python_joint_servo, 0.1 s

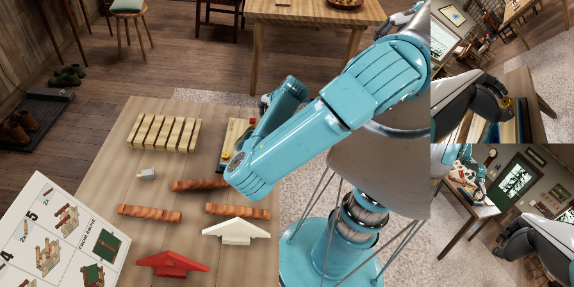R joints -34 64 39 103 123 -70 -73, 340 -414 203, 16 30 -94, 47 81 34, 12, tips 16 33 125, 21 60 126, 4 60 125. L joints 25 38 -57 129 10 -80 50, 369 116 73, 0 0 -100, -96 28 0, 34, tips 16 -22 124, 24 -71 125, 7 -71 125. Torso joints 359. Base. Camera -130 717 748, 55 -42 -72, -60 -80 1
right.servo_j([-0.588, 1.111, 0.677, 1.802, 2.147, -1.213, -1.277])
right.gripper.move(0.012)
right.move_thumb(0.016, 0.033, 0.125)
right.move_index(0.021, 0.060, 0.126)
right.move_middle(0.004, 0.060, 0.125)
left.servo_j([0.433, 0.666, -0.991, 2.246, 0.169, -1.388, 0.881])
left.gripper.move(0.034)
left.move_thumb(0.016, -0.022, 0.124)
left.move_index(0.024, -0.071, 0.125)
left.move_middle(0.007, -0.071, 0.125)
torso.move(0.359)
base.move(0.000, 0.000, 0.000)

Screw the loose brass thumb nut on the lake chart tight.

right.gripper.move(0.011)
right.move_thumb(0.016, 0.034, 0.124)
right.move_index(0.021, 0.061, 0.126)
right.move_middle(0.004, 0.060, 0.126)
left.servo_j([0.445, 0.687, -0.997, 2.242, 0.203, -1.346, 0.836])
left.gripper.move(0.013)
left.move_thumb(0.015, -0.034, 0.124)
left.move_index(0.024, -0.059, 0.125)
left.move_middle(0.007, -0.060, 0.125)
